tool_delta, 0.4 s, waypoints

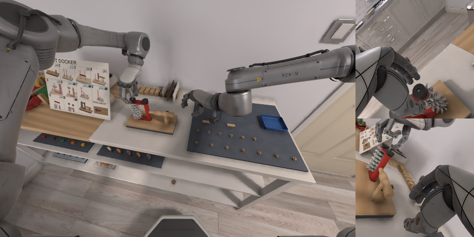R 53 395 440, -28 91 31, -62 -42 66, 40, tips 14 23 134, 26 79 135, 7 79 136, -11 43 71. L -218 364 494, -1 100 0, 39 0 92, 42, tips 14 -22 134, 25 -80 136, 6 -80 136, -11 -43 71. Base. Head 0 46. Camera 529, 0 72 70, 100 0 0

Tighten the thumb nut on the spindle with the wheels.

R500500500500500500501t500499500r500500500 L501500504499500431501t500500500i500500500m500500500r500500500 B500500500 E500500
